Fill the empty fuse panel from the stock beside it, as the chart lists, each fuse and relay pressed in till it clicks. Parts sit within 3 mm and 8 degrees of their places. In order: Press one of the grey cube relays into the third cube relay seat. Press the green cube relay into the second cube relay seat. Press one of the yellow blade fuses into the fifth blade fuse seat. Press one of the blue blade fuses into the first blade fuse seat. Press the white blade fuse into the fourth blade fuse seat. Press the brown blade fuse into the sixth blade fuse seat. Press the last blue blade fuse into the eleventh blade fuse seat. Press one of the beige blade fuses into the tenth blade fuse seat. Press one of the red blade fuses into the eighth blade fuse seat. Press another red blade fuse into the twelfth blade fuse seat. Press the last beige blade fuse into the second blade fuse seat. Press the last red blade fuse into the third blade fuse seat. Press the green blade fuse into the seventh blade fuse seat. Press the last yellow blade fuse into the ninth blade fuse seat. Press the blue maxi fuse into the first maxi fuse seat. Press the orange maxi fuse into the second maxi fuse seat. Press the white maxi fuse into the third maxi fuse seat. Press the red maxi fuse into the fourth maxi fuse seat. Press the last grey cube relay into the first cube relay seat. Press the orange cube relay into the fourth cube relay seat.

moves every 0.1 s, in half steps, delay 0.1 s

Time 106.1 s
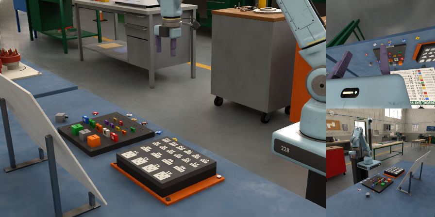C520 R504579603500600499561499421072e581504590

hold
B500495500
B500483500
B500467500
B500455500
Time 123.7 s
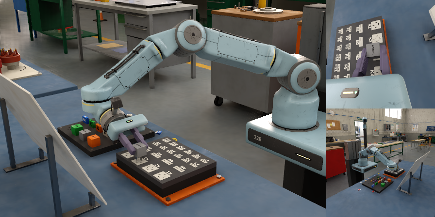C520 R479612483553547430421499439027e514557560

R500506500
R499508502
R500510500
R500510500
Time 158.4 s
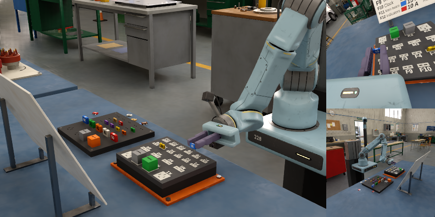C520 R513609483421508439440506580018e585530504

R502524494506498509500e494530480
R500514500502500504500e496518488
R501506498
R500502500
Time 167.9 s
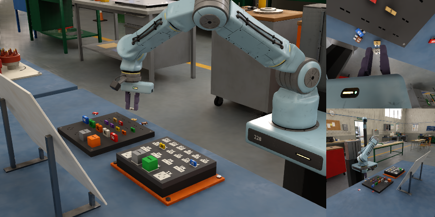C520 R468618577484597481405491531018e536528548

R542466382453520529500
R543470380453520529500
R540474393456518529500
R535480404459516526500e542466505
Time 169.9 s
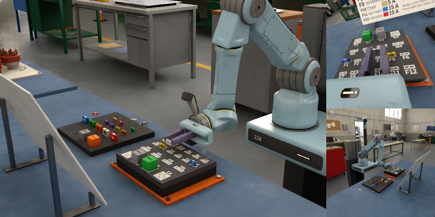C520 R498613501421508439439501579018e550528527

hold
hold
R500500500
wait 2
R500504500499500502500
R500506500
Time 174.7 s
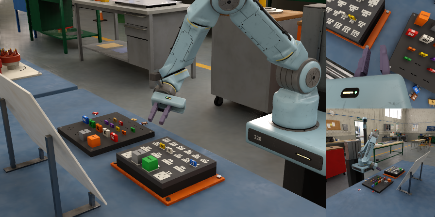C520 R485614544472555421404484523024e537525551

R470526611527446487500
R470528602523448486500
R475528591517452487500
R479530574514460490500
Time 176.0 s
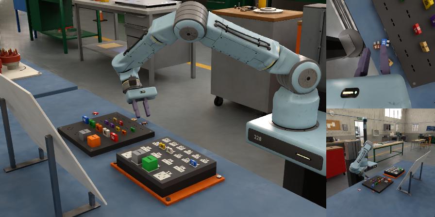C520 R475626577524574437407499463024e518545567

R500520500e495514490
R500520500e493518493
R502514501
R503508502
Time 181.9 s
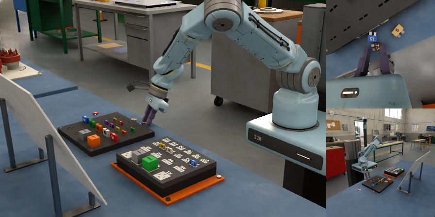C520 R479631579458589484463500593024e538533537

R500500500500500500476
hold
hold
hold
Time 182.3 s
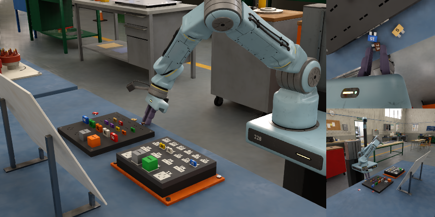C520 R479631579458589484463500593018e538533537

hold
R500488500
R501476498
R511468483500496500500e526480488
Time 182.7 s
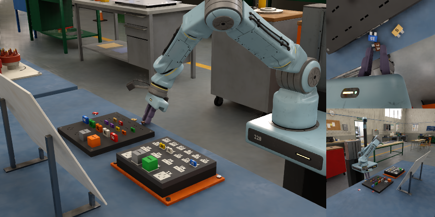C520 R479627578458589484463500593018e539531537

R524468466500492500500
R540474440500486500500
R555482421501482498500
R563488412501480498500
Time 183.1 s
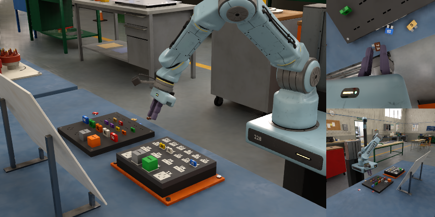C520 R487623567460590480454499589018e551524531

R565494409500480500500e572476458
R564500410500480500500e569484459
R563506409500480500500e567486462
R559508414498482499500e561490468
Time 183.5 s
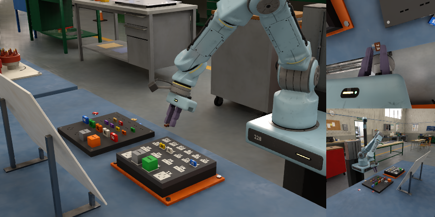C520 R502622547463590475441499581018e566520523

R555512421498482499500
R545518436500486500500
R536520452500490500500
R522520469500492500500
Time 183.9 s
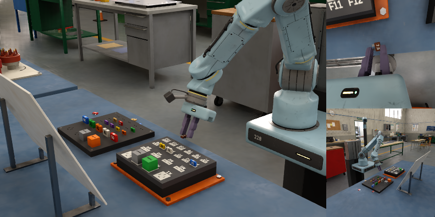C520 R513626532467590470433499574018e576520517

R510516485
R504510493
R501506498
R500502500
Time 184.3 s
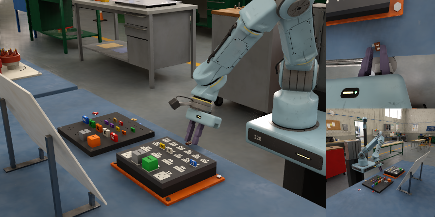C520 R514628531467590470432499573018e576522515

hold
hold
hold
R500506500
R500512500
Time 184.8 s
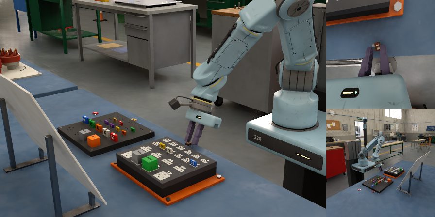C520 R514628531467589470432499573018e576522515

R500514500
R500510500
hold
hold
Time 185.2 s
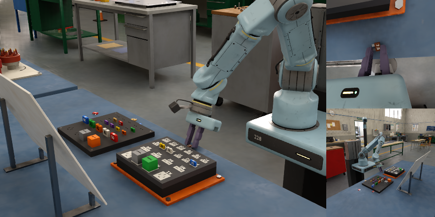C520 R514631531467590470432499573018e574524514

hold
R500502500500500500510
R500502500500500500508
hold
hold
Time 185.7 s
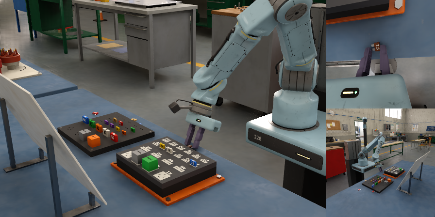C520 R514631531467590470432499573025e574524514

R501496498
R500486500
R497474501497492501500
R498468499493482500500
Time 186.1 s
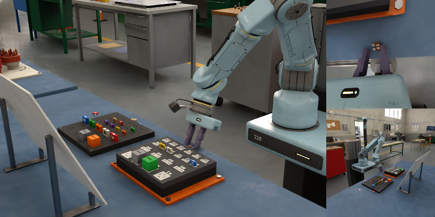C520 R514629531467589470431500573026e575521516

R497470498488468500500e481480533
R498476496483454501500e462490537
R498482496480446502500e445496541
R498484496478442500500e438502541
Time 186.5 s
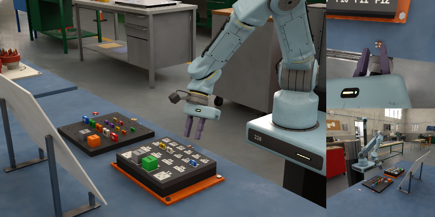C520 R514622530480584450411506546026e568518524

R498488496478442500500
R498494496478442500500
R499496494478444500500
R497496493478444500500
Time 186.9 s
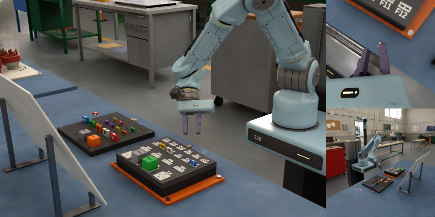C520 R513621529502576436401509509026e555521531

R498500496478444500500
R498502496478444500500e447536516
R498504496479446499500
R498506496481448500500
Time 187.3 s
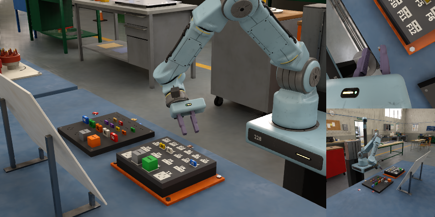C520 R513620528530566431406507465026e543528535

R497510498483452501500
R497514498486462500500
R499516497488472500500
R499516497493484500500
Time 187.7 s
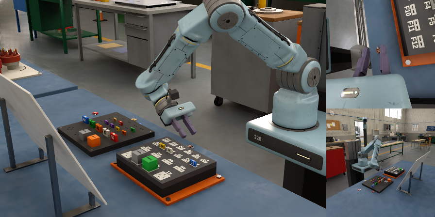C520 R512623527552558437423501436026e536535537

R499512497497492501500
R500508500499496502500
hold
hold
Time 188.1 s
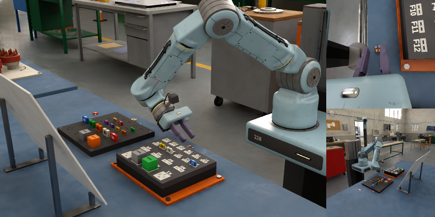C520 R512625527556556439427498431026e535537536

hold
R499506497
R499514497
R499520497
R500520500
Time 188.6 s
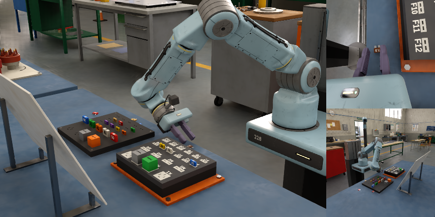C520 R512628527556557439427498432026e534539536

R502514501
R502510501
hold
hold
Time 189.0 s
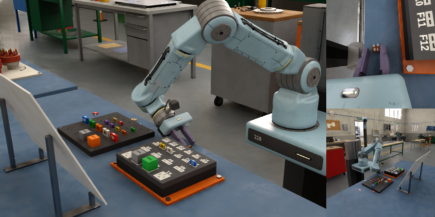C520 R512630527556557439427499432026e533540535

hold
R500500500498500499474
hold
R500500500500500500500
R500500500
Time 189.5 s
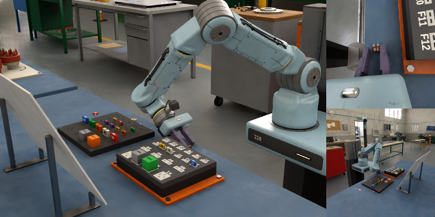C520 R512630527556556439427498432019e533541536

hold
hold
R500496500
R500488500
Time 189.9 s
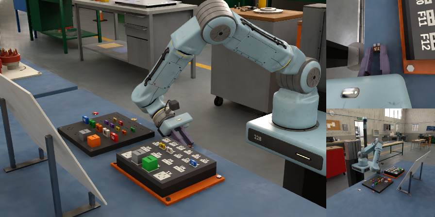C520 R512630527556556439427499432018e533540536

R498478499501506498500e512484500
R498468496505518496500
R494464494507532493500
R493464493509548489500
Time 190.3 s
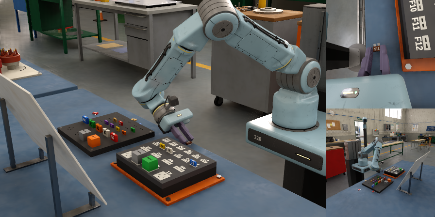C520 R512623526549557434418503442018e537534537

R491472492510554485500
R489476491508558479500
R489480491505558477500
R491482492503556476500
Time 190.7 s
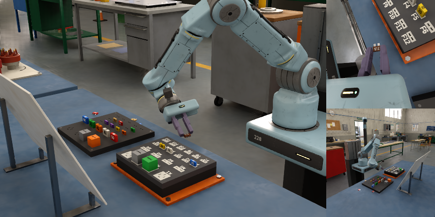C520 R510618524529556422404517477018e542526541

R491484492502554475500e522474507
R489486491501554472500
R491488492498552473500
R491488492497554472500
